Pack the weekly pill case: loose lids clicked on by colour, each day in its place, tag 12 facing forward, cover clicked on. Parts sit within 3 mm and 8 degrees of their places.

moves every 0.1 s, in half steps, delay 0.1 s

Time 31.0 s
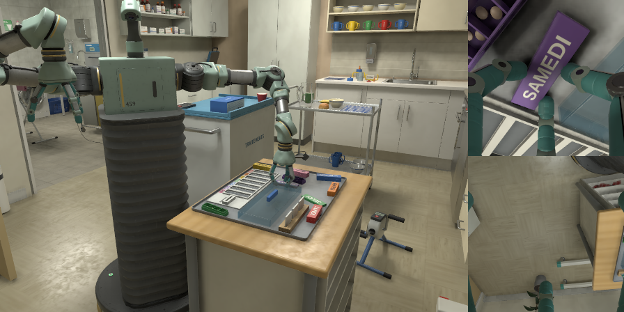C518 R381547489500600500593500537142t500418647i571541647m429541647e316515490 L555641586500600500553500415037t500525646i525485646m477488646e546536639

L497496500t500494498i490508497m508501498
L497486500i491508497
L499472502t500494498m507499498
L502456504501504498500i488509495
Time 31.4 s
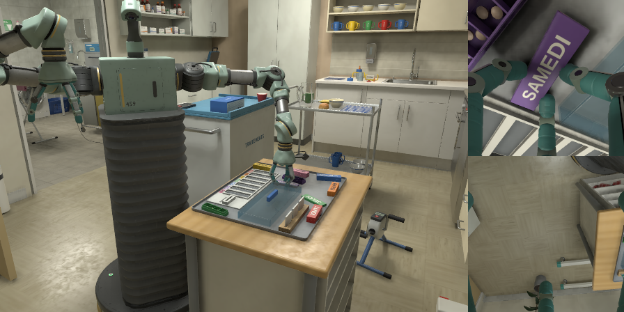C518 R381547489500600500593500537142t500418647i571541647m429541647e316515490 L555640586500600501553501415035t500523645i525485646m479489645e546536639

L506446505504508498500
L515450507510518498500i489508496m506499499
L522464510515526497500
L528482513519530495500
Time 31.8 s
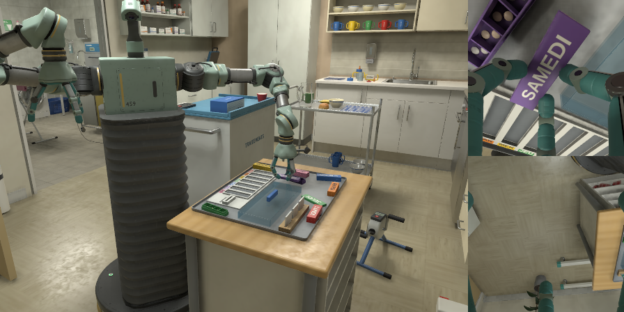C518 R381547489500600500593500537142t500418647i571541647m429541647e316515490 L557633587501600503548503412035t500523645i526486646m479488645e545534642

L530494514521532494500
L524498512517526495500
L516500508511520496500i488506496m507504497
L508498506507510498500
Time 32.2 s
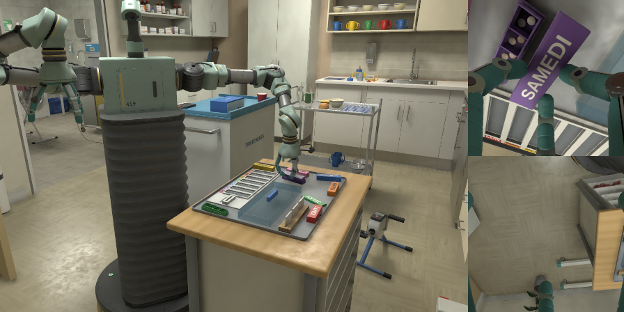C518 R381547489500600500593500537142t500418647i571541647m429541647e316515490 L562632589505599513533511406035t500523645i526486647m479488645e546535639

hold
hold
Li489508496m507500498
hold
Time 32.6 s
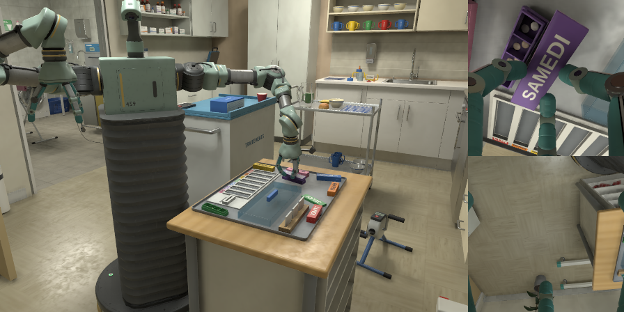C518 R381547489500600500593500537142t500418647i571541647m429541647e316515490 L563632589506599515530513405034t500523645i525485646m480491645e546535638

hold
L502500517501504498500
L506502533503506497500
L511506547503508497500
